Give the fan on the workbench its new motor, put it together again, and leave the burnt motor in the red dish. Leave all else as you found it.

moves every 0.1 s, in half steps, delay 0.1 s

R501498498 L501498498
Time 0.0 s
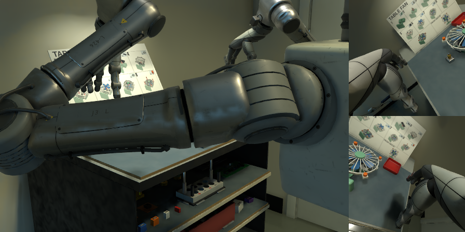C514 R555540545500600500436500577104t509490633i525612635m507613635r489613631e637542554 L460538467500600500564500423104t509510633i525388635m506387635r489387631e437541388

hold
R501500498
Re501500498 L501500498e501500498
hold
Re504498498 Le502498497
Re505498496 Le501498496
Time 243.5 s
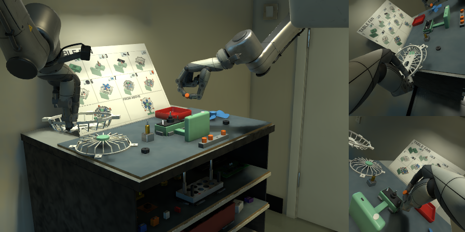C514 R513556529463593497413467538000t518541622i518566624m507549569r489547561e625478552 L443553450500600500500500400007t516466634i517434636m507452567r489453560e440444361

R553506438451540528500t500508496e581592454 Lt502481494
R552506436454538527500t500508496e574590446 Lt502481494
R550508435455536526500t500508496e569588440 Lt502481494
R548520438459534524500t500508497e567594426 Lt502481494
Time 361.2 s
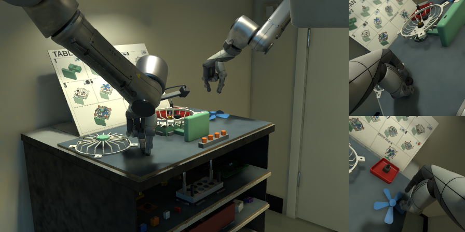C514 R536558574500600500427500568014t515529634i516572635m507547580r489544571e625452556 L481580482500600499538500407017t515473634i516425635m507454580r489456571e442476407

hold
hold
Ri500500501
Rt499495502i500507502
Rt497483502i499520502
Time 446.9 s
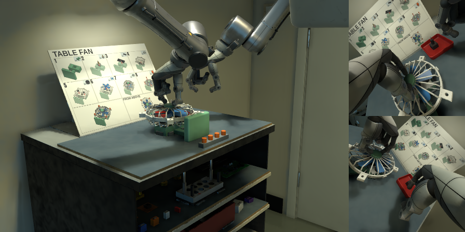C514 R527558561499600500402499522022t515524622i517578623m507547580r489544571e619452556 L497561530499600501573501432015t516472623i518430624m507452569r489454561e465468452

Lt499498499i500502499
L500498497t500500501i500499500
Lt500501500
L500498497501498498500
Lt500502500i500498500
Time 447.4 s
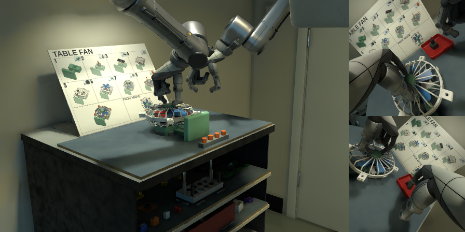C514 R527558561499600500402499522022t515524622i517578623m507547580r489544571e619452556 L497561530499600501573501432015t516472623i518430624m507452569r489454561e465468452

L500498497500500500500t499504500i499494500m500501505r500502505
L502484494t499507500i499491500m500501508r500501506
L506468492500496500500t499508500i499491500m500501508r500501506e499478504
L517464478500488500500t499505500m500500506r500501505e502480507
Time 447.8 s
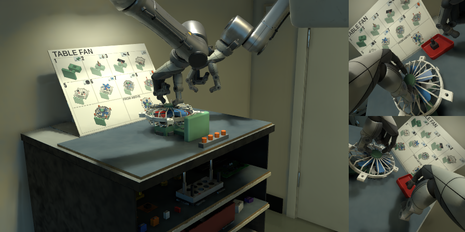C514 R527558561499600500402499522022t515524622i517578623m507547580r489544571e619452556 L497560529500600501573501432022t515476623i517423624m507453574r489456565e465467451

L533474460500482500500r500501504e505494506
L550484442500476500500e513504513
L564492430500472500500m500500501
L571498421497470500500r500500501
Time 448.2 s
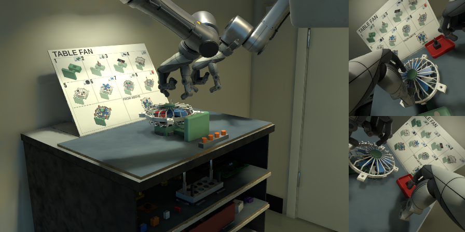C514 R527558561499600500402499522022t515524622i517578623m507547580r489544571e619452556 L504555522500600502581501442029t514481623i517418624m507453579r489456570e465465453

L575500416497468500500e529540518
L574506418497468500500e534544518
L571514421497470500500e537548518
L554536440497474500500e536556513
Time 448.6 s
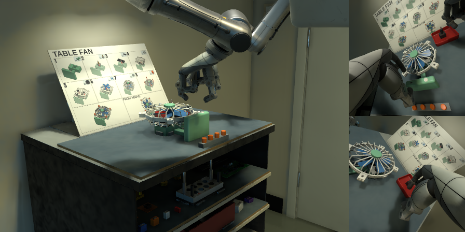C514 R527558561499600500402499522022t515524622i517578623m507547580r489544571e619452556 L519555505500600502592501461029t514481623i517418624m507453580r489456571e470472456

L531560463497478500500e532560504
L513566483498486499500
L503556492
L501534496
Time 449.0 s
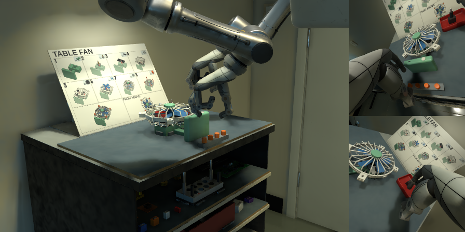C514 R527558561499600500402499522022t515524622i517578623m507547580r489544571e619452556 L526566497500600500597500476029t514481623i517418624m507453580r489456571e477484457

L500514497500500500500
hold
hold
L500518497
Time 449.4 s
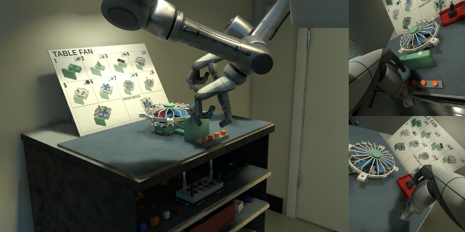C514 R527558561499600500402499522022t515524622i517578623m507547580r489544571e619452556 L526570497500600500597500477029t514481623i517418624m507453580r489456571e478487456

L500538497t501496500i500504500
L500544497t501493500i500507500e513520500
L498538499t502490500i501505500
L497522500i501505500
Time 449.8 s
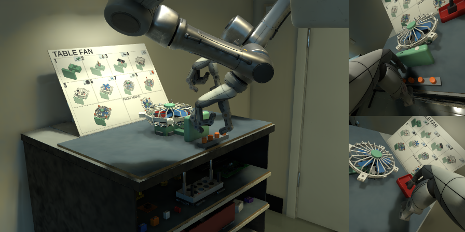C514 R527558561499600500402499522022t515524622i517578623m507547580r489544571e619452556 L527577497499600500597501477024t515478623i517422624m507453580r489456571e480491456

Lt500499499i501503499
Lt500496498i501508498m500500498r500500498
L500498497t501491497i502511496m500500496r500500497
Lt500490498i501510497r500500497
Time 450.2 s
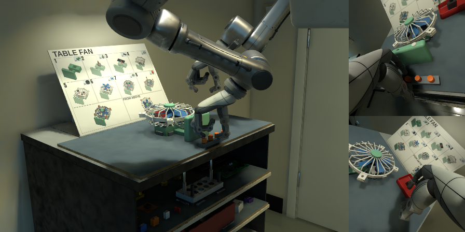C514 R527558561499600500402499522022t515524622i517578623m507547580r489544571e619452556 L526580497500600500597500477015t516472622i518428623m507453580r489456571e481492456

Lt501488497i502512496m500500497r500500497
L501500498t499504502i499495503m500500504r500500503
Lt499499501i500500502m500500503r500500502
Lt500493499i501506498m500499500r500499499
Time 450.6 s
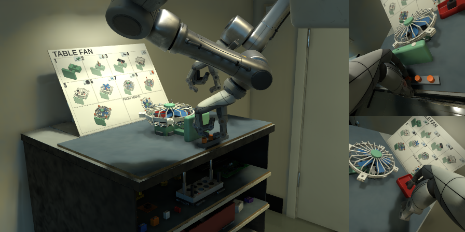C514 R527558561499600500402499522022t515524622i517578623m507547580r489544571e619452556 L526580497500600500597500477002t518463620i519437621m507454576r489456568e481492456

L500498497t501484495i503515493m500500496r500500497
Lt501486495r500500497
Lt501486495i502514494m500500497r500500497
Lt501486495m500500497r500500497
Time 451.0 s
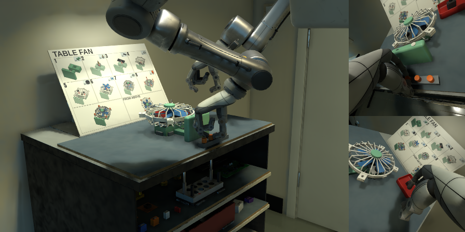C514 R527558561499600500402499522022t515524622i517578623m507547580r489544571e619452556 L526580497500600500597500477000t518462621i520438622m507453575r489456567e481492456

Lt501486495m500500497r500499497
Lt501485495m500500497r500499497
Lt501485494m500500497r500499497
L500494497t501485494m500499497
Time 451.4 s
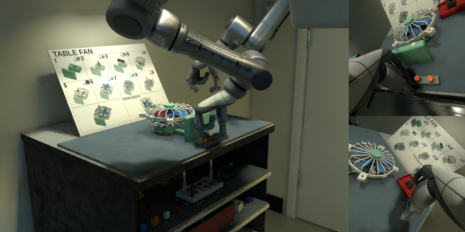C514 R527558561499600500402499522022t515524622i517578623m507547580r489544571e619452556 L526580497500600500597500477000t518462621i519438622m507453571r489455563e481492456

L500476497t501485494r500499498
L500454497t501485495m500499498
L498440499500504500500t501485495m500499499r500499499
L498434499500510500500t501485494e481452508
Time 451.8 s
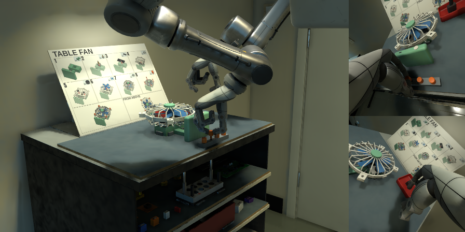C514 R527558561499600500402499522022t515524622i517578623m507547580r489544571e619452556 L526575497500600500597500477000t518462621i519438622m507452568r489454560e479490456

L494424501500524500500t501485494e474434508
L484420508500536500500t501485494e462418501
L460436522498546499500t501486494
L433460537498552499500t501486494
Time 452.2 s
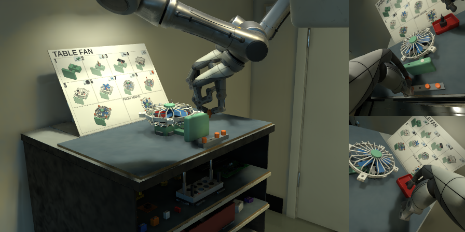C514 R527558561499600500402499522022t515524622i517578623m507547580r489544571e619452556 L525559498500600501592500461001t518462621i519438622m507452568r489454560e473476457

L412480551500558500500t501486495e434426451
L399492559500562500500t501486495e437436444
L395498561501562498500t501486495e439448435
L395498561501562498500t501486495e449462438
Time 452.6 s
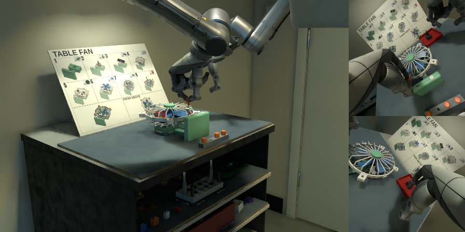C514 R526558561499600500402499522022t515524622i517578623m507547580r489544571e619452556 L508554509500600499568500427001t518462621i519438622m507452568r489454560e460461448

L395496561503562500500t501486495e462464451
L398498557504558498500t501486495e474474465
L409506549502552497500t501486494
L424510540501544498500t501486494
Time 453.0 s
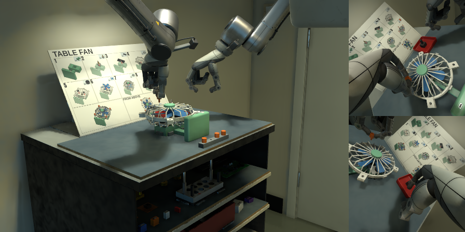C514 R527558561499600500402499522022t515524622i517578623m507547580r489544571e619452556 L487554522499600499530499405001t518462621i519438622m507452568r489454560e452452439

L450524525501532498500t501486494
L475532513503520500500t501486495
L490524503503510500500t501486495i503514493
L496508499t501486495
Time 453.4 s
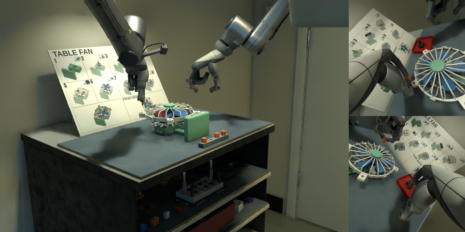C514 R526558561499600500402499522022t515524622i517578623m507547580r489544571e619452556 L476559529500600499505499400001t518462621i519438622m507452568r489454560e452454438

Lt501486495
Lt500486495
L500500497t501486494
L500506497t501485494
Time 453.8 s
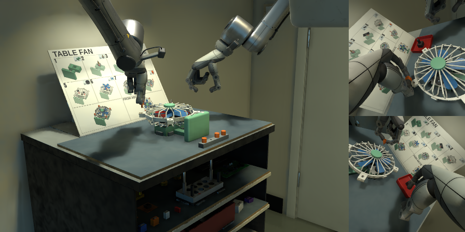C514 R527558561499600500402499522022t515524622i517578623m507547580r489544571e619452556 L475560529500600500503500400001t518462621i521438623m507452568r489454560e452456437

L500514497t501485494
L500514497t501486495
L500510497t501486495
L501504498t501486495
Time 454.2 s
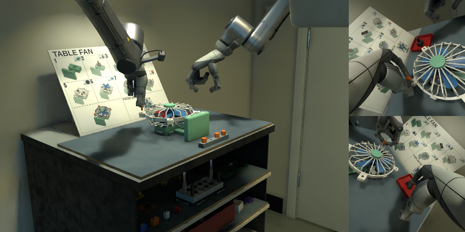C514 R526558561499600500402499522022t515524622i517578623m507547580r489544571e619452556 L475563529500600500504500400001t518462621i521438623m507452568r489454560e452458437

Lt501485494
Lt502485494
Lt502485494
L501500496t502486494
L501502496t502486494
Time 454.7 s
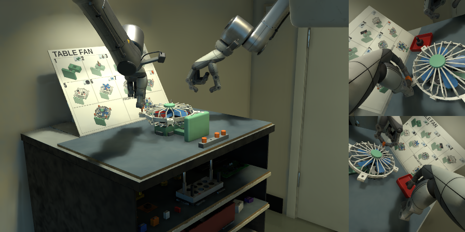C514 R526558561499600500402499522022t515524622i517578623m507547580r489544571e619452556 L475563529500600500504500400001t518462621i521438623m507452568r489454560e452459437

L500504497t502485495
L500504497t502485495
L501504496
L502502497
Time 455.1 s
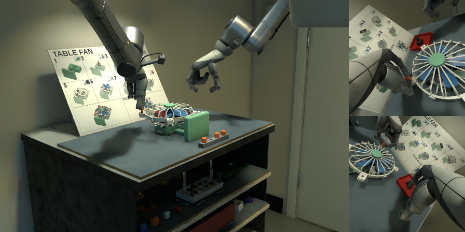C514 R526558561499600500402499522022t515524622i517578623m507547580r489544571e619452556 L475565529500600500504500400000t518461622i521438623m507452568r489454560e452460437

L502502497
L502504497
L500508497
L500510497t502485494i501514493
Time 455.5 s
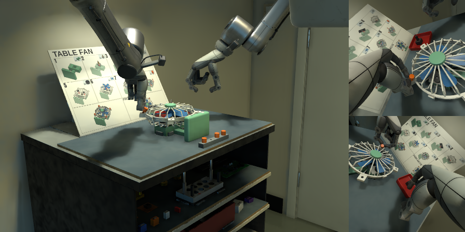C514 R526558561499600500402499522022t515524622i517578623m507547580r489544571e619452556 L475566529500600500504500400000t519456620i521444620m507452568r489454560e452461437

L501512498t501490497i501510496
Lt500489496
L501496496t499503503i498496504m500501513r500503511
Lt500500502i500499503
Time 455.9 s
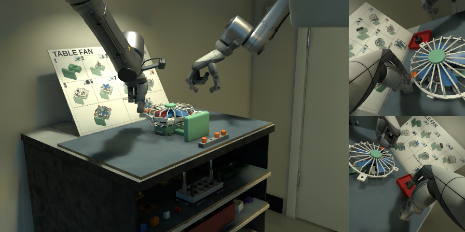C514 R526558561499600500402499522022t515524622i517578623m507547580r489544571e619452556 L475568529500600500503500400000t519454620i520446621m507452568r489454560e452463437

Lt499501501i499498502
Lt500492497i501508496m499500500r500500501
Lt502485494i503514492m500500496r500500497
Lt502483492i504516490
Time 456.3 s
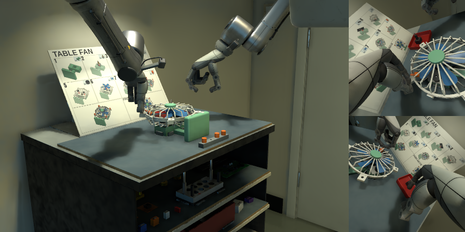C514 R526558561499600500402499522022t515524622i517578623m507547580r489544571e619452556 L475567529500600500504500400000t519456622i520444623m507453579r489457570e452463437

L501492498t502483492m500500497r500500497
L501478498t502484492m500500497r500500497
L500468497t501484492m500500497r500500497
L500466497t501484493m500500497r500499497
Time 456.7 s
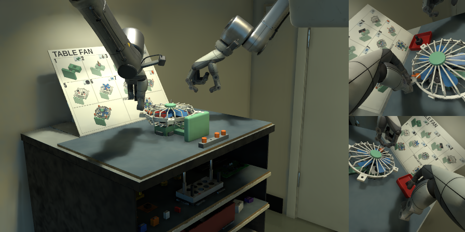C514 R526558561499600500402499522022t515524622i517578623m507547580r489544571e619452556 L475564529500600500504500400000t519455622i520444623m507453574r489457566e452461437

L501474496t501484493m500500497r500499497
Lt501484493i503515491m500500497r500499497
L500496497t501484493m500500497
Lt501484493m500500497r500499498
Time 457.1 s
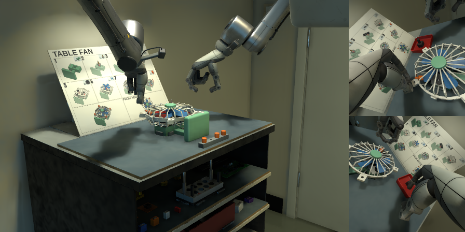C514 R527558561499600500402499522022t515524622i517578623m507547580r489544571e619452556 L475560529500600500504500400000t519455622i520445623m507453571r489455562e451457437

L501498498t502484493m500499498
L502492497t501487494i502513492r500499500
L502480497t499501498i500499497m500500504r500501504
L505468496500492500500t496519501i497481501m500501509r500503507
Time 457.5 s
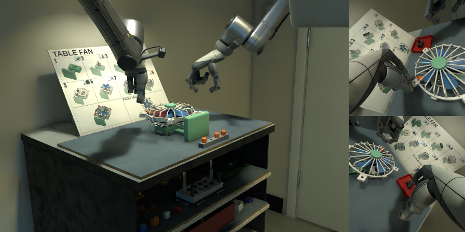C514 R526558561499600500402499522022t515524622i517578623m507547580r489544571e619452556 L475560529500600500504500400000t519455622i521444623m507452568r489454561e451456437

L518464499500478500500t496526501i497474501m499500508r500503508
L536470500500462500500i496478501m499500507r500501506e514484524
L556478500500448500500i498490500m500500504r500499504e525496540
L567488501500440500500e535512550
